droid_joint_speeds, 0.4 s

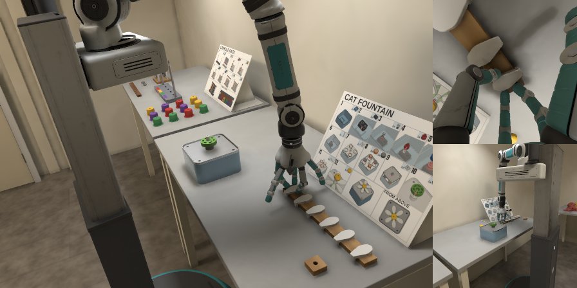R joints 31 78 93 0 9 -115, 454 -233 32, 0 0 -100, 11 99 0, 31, tips 0 -24 148, 111 -36 130, 13 18 147, -13 19 147, -86 -28 147. Torso joints 973. Base. Camera -123 -983 686, 36 82 -45, 87 -46 -14

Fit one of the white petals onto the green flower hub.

[0.00, -0.09, 0.08, 0.00, 0.01, 0.00, 0.81, 0.000, 0.000, 0.000, 0.003, -0.001, -0.005, 0.000, 0.000, 0.000, 0.000, 0.000, 0.000, 0.000, 0.000, 0.000, 0.000, 0.000, 0.000, 0.000]
